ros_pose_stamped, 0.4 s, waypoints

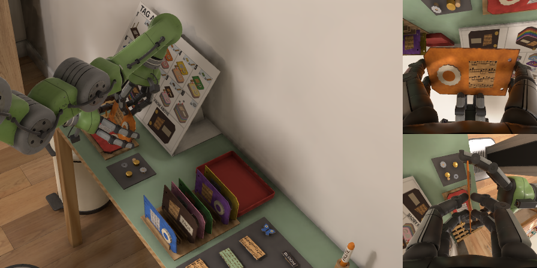R 507 55 192, -40 5 -91, -90 13 41, 3, tips 19 -9 146, 18 9 147, -18 10 146, -18 -9 146. L 497 55 145, 90 -14 -40, 15 99 1, 126, tips 18 82 142, 18 -83 141, -18 -83 141, -18 83 141. Base. Camera -11 -1001 1239, 43 58 -70, 84 -53 8
right_pose: {position: {x: 0.5067, y: 0.0554, z: 0.1920}, orientation: {x: 0.642, y: -0.738, z: -0.157, w: 0.138}}
right_gripper: {position: 0.0025}
right_thumb: {thumb_x: 0.0185, thumb_y: -0.0094, thumb_z: 0.1463}
right_index: {index_x: 0.0184, index_y: 0.0091, index_z: 0.1466}
right_middle: {middle_x: -0.0184, middle_y: 0.0095, middle_z: 0.1462}
right_ring: {ring_x: -0.0184, ring_y: -0.0091, ring_z: 0.1462}
left_pose: {position: {x: 0.4973, y: 0.0547, z: 0.1452}, orientation: {x: 0.065, y: 0.835, z: -0.039, w: 0.545}}
left_gripper: {position: 0.1261}
left_thumb: {thumb_x: 0.0184, thumb_y: 0.0823, thumb_z: 0.1416}
left_index: {index_x: 0.0184, index_y: -0.0827, index_z: 0.1407}
left_middle: {middle_x: -0.0184, middle_y: -0.0830, middle_z: 0.1412}
left_ring: {ring_x: -0.0184, ring_y: 0.0831, ring_z: 0.1408}
base: {forward: 0.0000, left: 0.0000, turn_left: 0.000}

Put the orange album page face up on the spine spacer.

right_pose: {position: {x: 0.5106, y: 0.0539, z: 0.1997}, orientation: {x: 0.642, y: -0.738, z: -0.157, w: 0.138}}
right_gripper: {position: 0.0061}
right_thumb: {thumb_x: 0.0185, thumb_y: -0.0103, thumb_z: 0.1462}
right_index: {index_x: 0.0184, index_y: 0.0108, index_z: 0.1467}
right_middle: {middle_x: -0.0184, middle_y: 0.0110, middle_z: 0.1463}
right_ring: {ring_x: -0.0184, ring_y: -0.0104, ring_z: 0.1462}
left_pose: {position: {x: 0.4975, y: 0.0548, z: 0.1454}, orientation: {x: 0.065, y: 0.835, z: -0.038, w: 0.545}}
left_thumb: {thumb_x: 0.0184, thumb_y: 0.0789, thumb_z: 0.1433}
left_index: {index_x: 0.0184, index_y: -0.0781, index_z: 0.1430}
left_middle: {middle_x: -0.0184, middle_y: -0.0749, middle_z: 0.1450}
left_ring: {ring_x: -0.0184, ring_y: 0.0748, ring_z: 0.1448}
base: {forward: 0.0002, left: -0.0002, turn_left: 0.000}
